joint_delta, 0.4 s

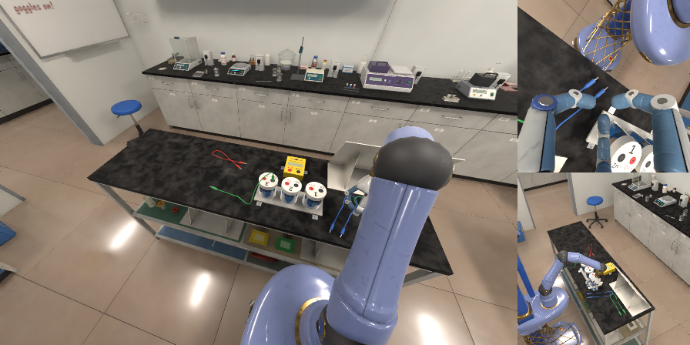R joints -1 32 -23 94 12 84 -122, 427 -90 136, -42 16 -89, -6 98 21, 26, tips 0 -21 133, 18 10 132, -18 10 132. Torso joints 529. Base. Head 15 47. Camera 18 172 703, 66 18 -73, 26 -97 0

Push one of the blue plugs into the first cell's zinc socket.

R536637518426526515457501t500500500i499500500m500500500 B500500500 E500500
